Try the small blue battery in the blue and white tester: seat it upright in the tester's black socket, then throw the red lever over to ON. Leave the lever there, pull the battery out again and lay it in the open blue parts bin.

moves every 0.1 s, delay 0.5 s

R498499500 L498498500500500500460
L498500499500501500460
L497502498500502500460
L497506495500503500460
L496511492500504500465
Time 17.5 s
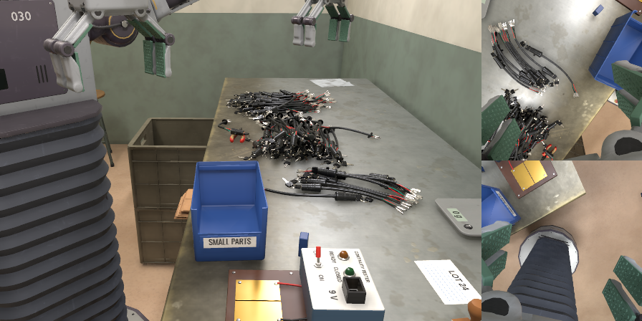C522 R454528386500600500428500430112e363492348 L538528483500600500428500430112e480490563

L495516489500506499500
L495520486500509499500
L494523483500510500500
L493526481499511500500
L493529479499512500500
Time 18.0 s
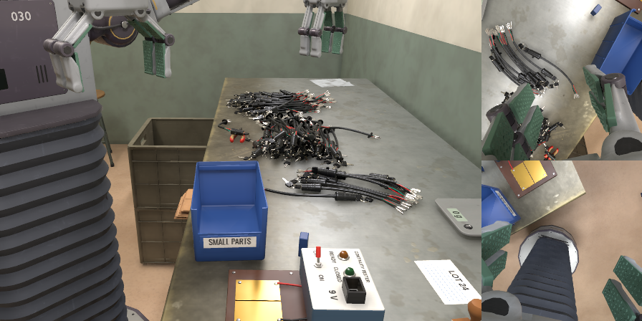C522 R454529386500600500428500430112e363492348 L538531481500600500426500433055e481490563

L493532478499513500500
L493534476499514500500
L493536475499514499500
L493537475499515499500
L493536475499515500500
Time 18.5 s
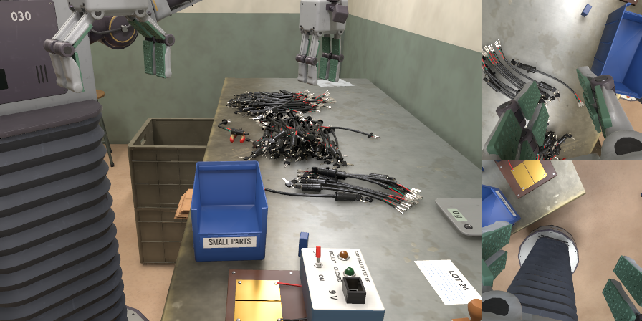C522 R454529386500600500428500430112e363492348 L536544472500600500415500447047e483489559

L493535475499515500500
L494535475499515499500
L494535475499514499500
L493535476499514500500
L494532477499513500500
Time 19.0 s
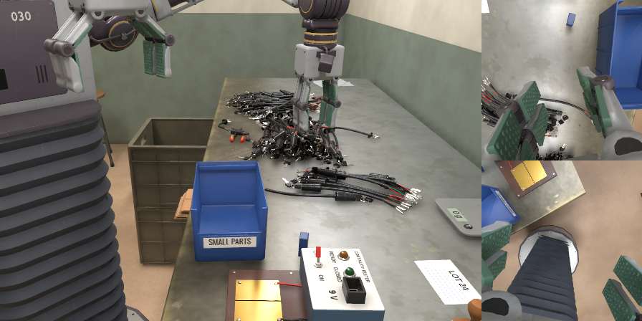C522 R454529386500600500428500430112e363492348 L533565458500600501404500472047e488486548

L495529478499512499500
L494527481499512499500
L495524483499511499500
L495519485499508499500
L496515487499507500500
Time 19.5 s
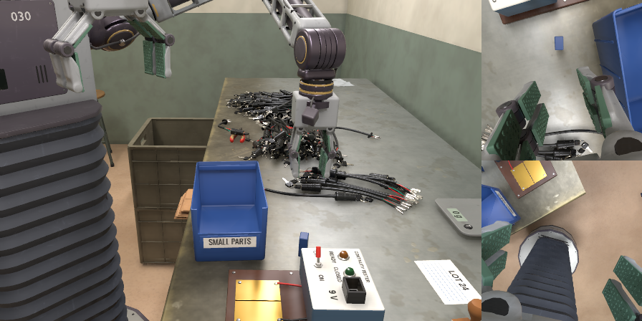C522 R454529386500600500428500430112e363492348 L530586444499600501400499500047e495486532

L497511492499505500500
L498506495499503499500
L498502497499502499500
hold
L498498500500500500500
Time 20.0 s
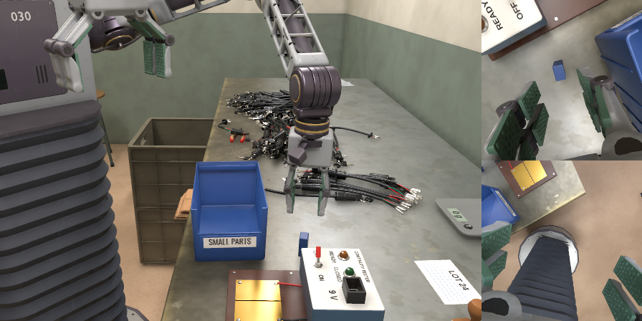C522 R454529386500600500428500430112e363492348 L527600434500600501402500519047e498490518

hold
hold
hold
hold
L498496501
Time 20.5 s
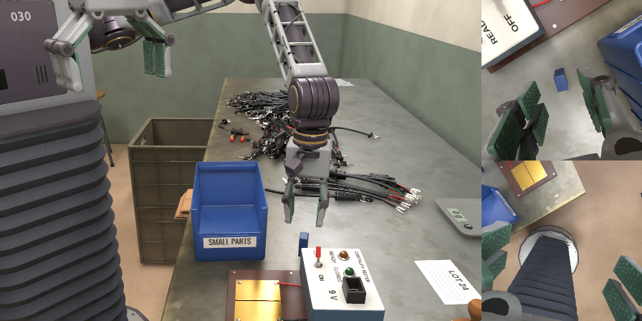C522 R454528386500600500428500430112e363492348 L527603432500600500403500524047e499492514

hold
R498498500
hold
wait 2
R498500500
R498502500e502505501 Le500503497
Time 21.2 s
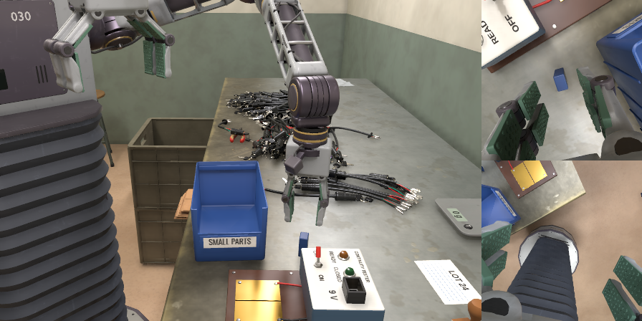C522 R454529386500600500428500430112e363492348 L527602432500600500403500524047e499492515

R498505500e502508501 L498497500e499505499
R498508500e502511501 Le499508500
R499510500e502513501 Le499509501
R499512500e502515501 Le499511501
R498514501e502517501 Le499512501
R498516501e502519500 Le498513502
R498517500e502520500 Le498514502
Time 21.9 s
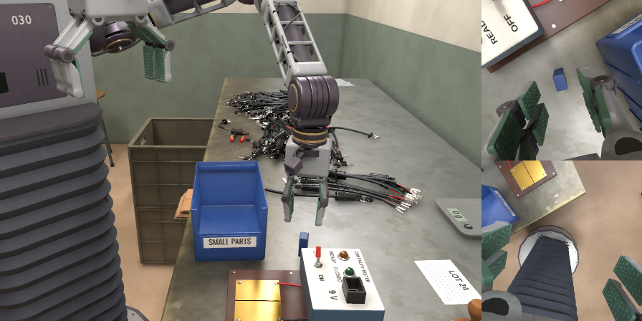C522 R454531386500600500428500430112e363494348 L526603432500600500403500524047e499493515

R498518500e502520500 Le498514501
R498519500e502521500 Le498513501
R498519500e502520500 Le498513501
R498519500e501520500 Le498513500
R498518500e502520501 L499498501e498514500
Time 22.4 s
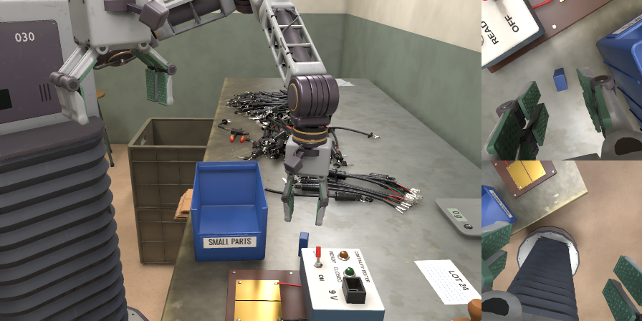C522 R454539386500600500428500430112e363502348 L526602432500600500403500524047e498498518

R499518500e502521501 Le498515501
R499516500e502520501 Le498515500
R498515500e502519501 Le498515500
R498513500e502518501 L499499500e498515499
R498511500e502516501 Le498513498
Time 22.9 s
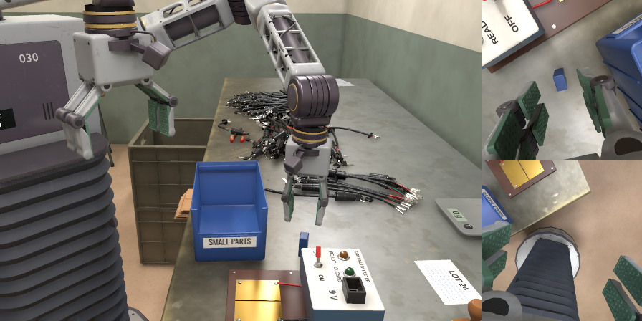C522 R454551386500600500428500430112e363512348 L527602432500600500403500524047e496505521

R499509500e502513501 Le499510498
R499506500e502509501
R498503500
R498502500
hold
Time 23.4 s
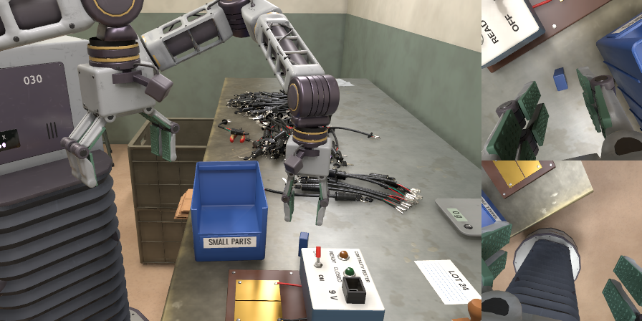C522 R454560386500600500428500430112e363523348 L527602432500600500403500524047e494513523

hold
hold
hold
L498500500499500500488
L498502500497500501500
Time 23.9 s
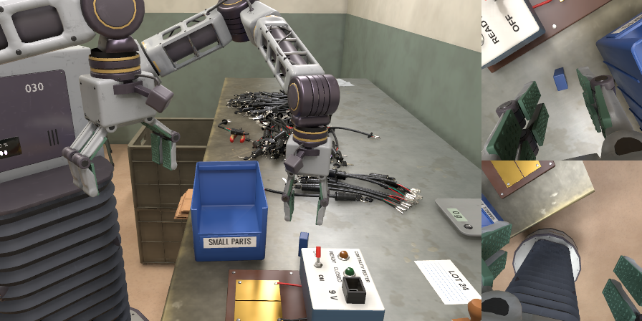C522 R454563386500600500428500430112e363526348 L527602432500600500403500524047e494515524

L499505501495500501500
L500507502493500501500
L499509502491500502500
L499511502489500503500
L500512502488500503500
L500511501488500503500
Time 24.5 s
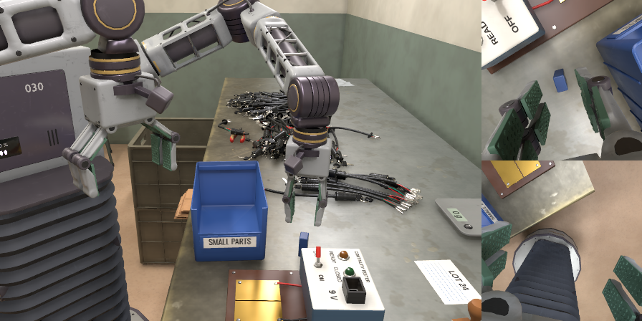C522 R454563386500600500428500430112e363527348 L527603432499600498403500524036e494516525

L500511501489501502500
L500510502490500502500
L499509502491500502500
L499508501491500502500
L499505501494500501500
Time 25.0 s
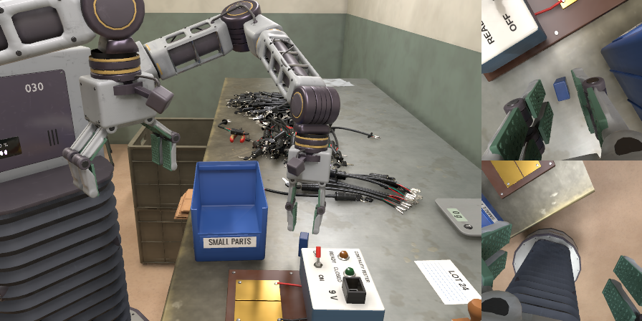C522 R454563386500600500428500430112e363527348 L527609433495598480403500524035e495524535

L499503501496500501500
hold
hold
hold
hold
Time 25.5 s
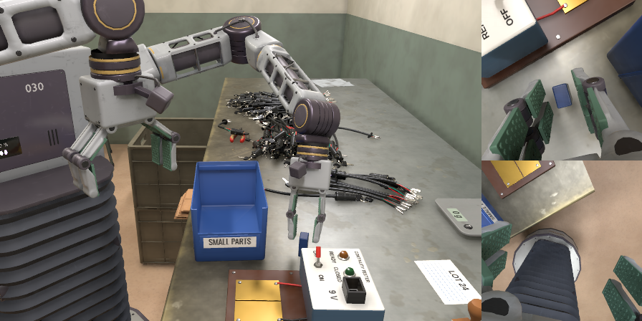C522 R454563386500600500428500430112e363527348 L528616434490592462403500524035e494534545

L499498501500500500472
hold
hold
hold
hold
hold
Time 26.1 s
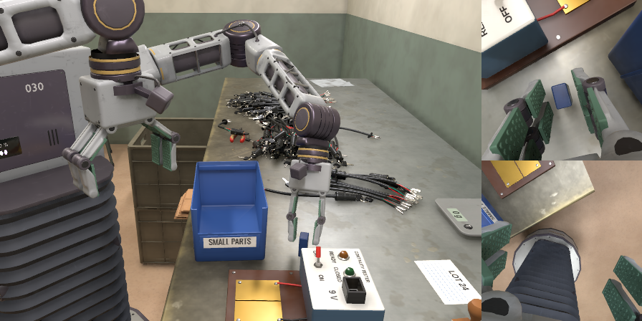C522 R454563386500600500428500430112e363527348 L528617434489591459403500524035e494536546

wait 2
L498491500
L499484500
L499480500
L499479499
L499477499
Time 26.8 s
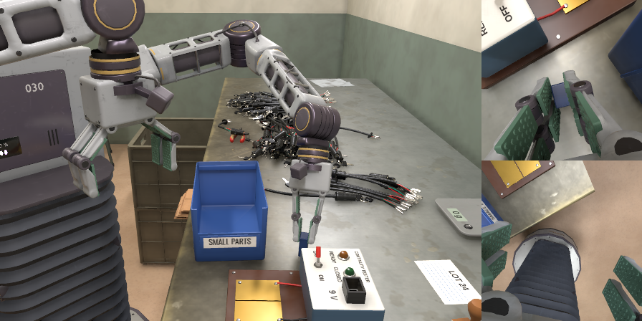C522 R454563386500600500428500430112e363527348 L528617434489591459403500524016e494536546

L499476498
L499475498
L499475497
L500473492500499499500
L501472487
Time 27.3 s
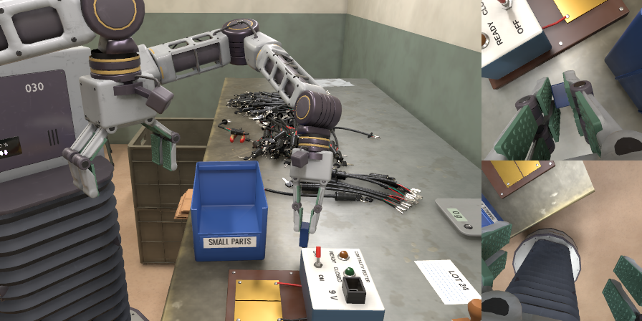C522 R454563386500600500428500430112e363527348 L528609434489591459403500524016e493534548

L502472482500498500500
L504474478500497500500
L504480475500496500500
L504486473500496499500
L505490468500496499500
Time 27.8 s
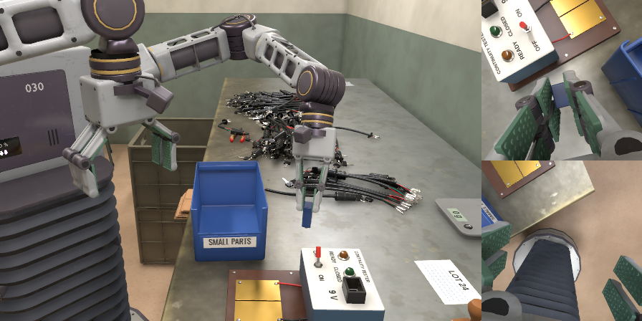C522 R454563386500600500428500430112e363527348 L528596432490591459403500524016e493531547

L506491464499495500500
L507494463499495500500
L507496464500495499500
L507499466500495499500
R498498501 L506500467499495499500
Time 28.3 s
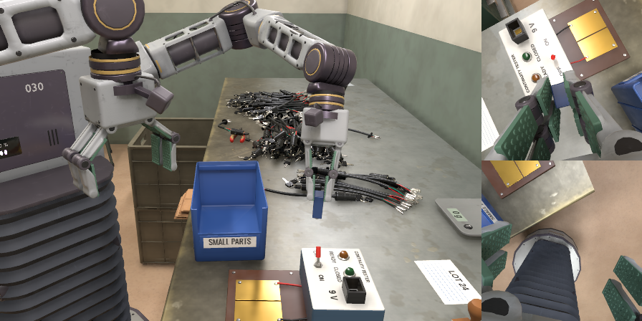C522 R454563386500600500428500430112e363527348 L531585419492591459402500518016e494521535

L505502470499495499500
L505503473499495499500
L504503479
L502504485500498500500
L501505490
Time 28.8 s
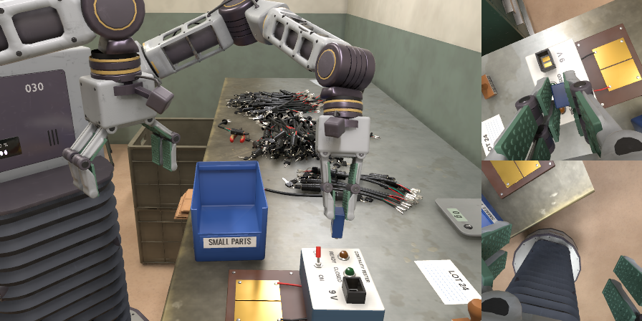C522 R454563386500600500428500430112e363527348 L535583399496591459400500509016e495517514

L500506493
L500505496
L499506498
L499506499
L499505499
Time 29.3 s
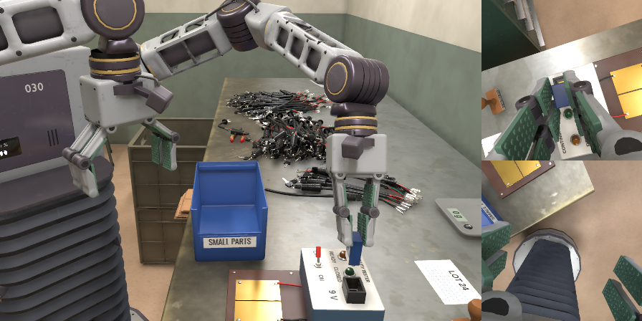C522 R454563386500600500428500430112e363526348 L538586385499591458400500502016e495518500

hold
hold
hold
L499499501
L499501500
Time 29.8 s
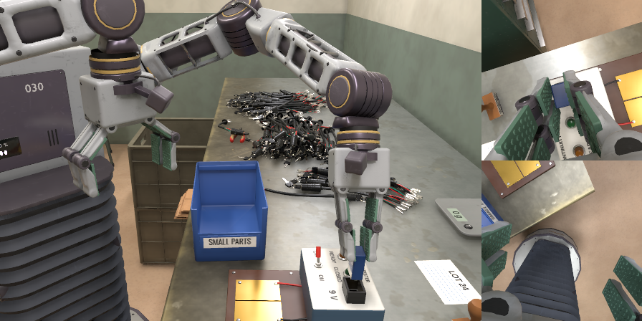C522 R454563386500600500428500430112e363526348 L539590383499591458400500502016e496520497

L498503500
L498503500
L499503500
L499502500
L498502500
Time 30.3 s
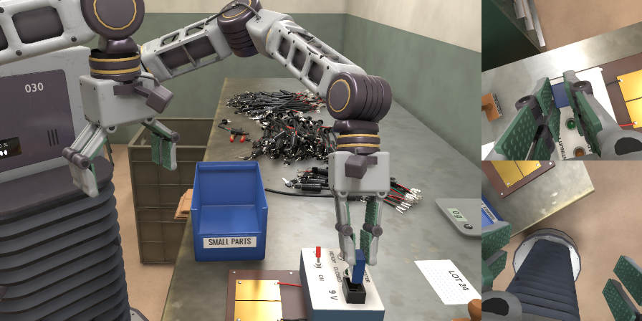C522 R454563386500600500428500430112e363526348 L539591383499591458400500502016e496520496

L498502500
L498502500
L498502500
L498503501
L498503501
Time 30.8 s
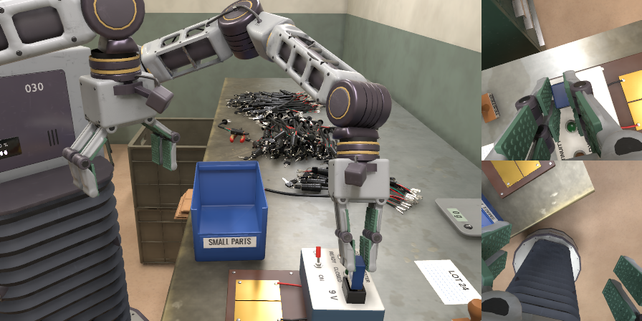C522 R454563386500600500428500430112e363526348 L539594382499591458400500502016e496521496

L499502500
L499501500
L498500500
L498500501
L498500501
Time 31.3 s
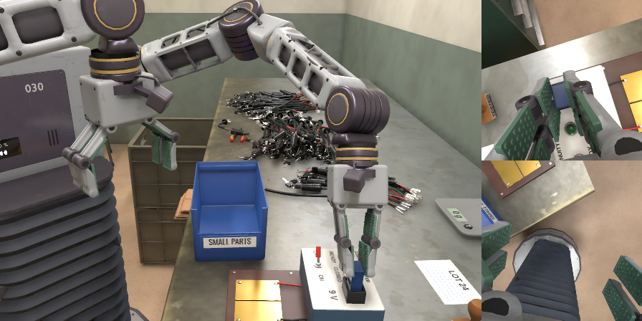C522 R454563386500600500428500430112e363526348 L539597382499591458400500502016e496522496

L498500500
L499500500
L499501500
L499502500
L499503500
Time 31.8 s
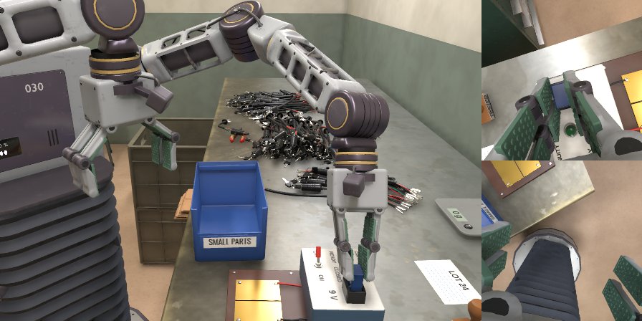C522 R454563386500600500428500430112e363526348 L539598382499591458400500502016e497523496

L499498500
hold
hold
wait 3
L498500500
L498502500
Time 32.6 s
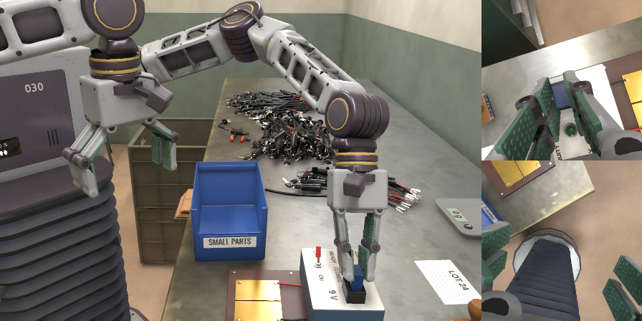C522 R454563386500600500428500430112e363527348 L539598382499591458400500502016e497523496

L498505501
L498506501
hold
L498507500
L498508500
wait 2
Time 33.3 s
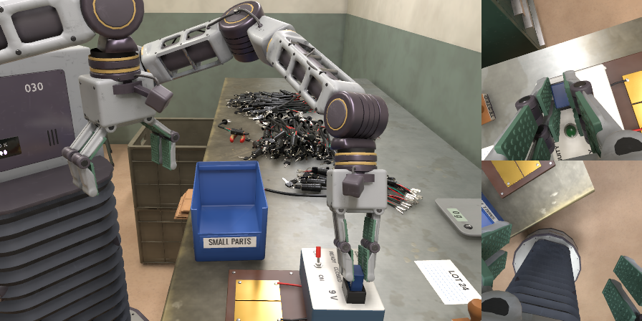C522 R454563386500600500428500430112e363526348 L539598382500590457400501502016e497523496

hold
L499503500500500500519
L498505500501500500500
L498503500
L497498501
L498494502
L498493503
L499492505501500500500
